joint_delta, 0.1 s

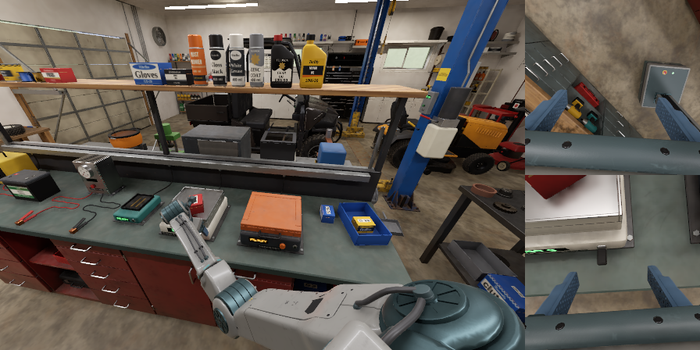R joints 43 -14 61 -29 -88 -131, 772 -155 121, 31 -29 -91, -69 -72 0, 85. L joints 4 118 90 118 -94 0, 440 621 535, 0 0 -100, 0 -100 0, 110. Torso joints 938. Camera 129 -49 753, 70 -50 -51, -58 -81 0

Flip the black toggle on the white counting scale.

R466494630494422433509 L500501500500501500500
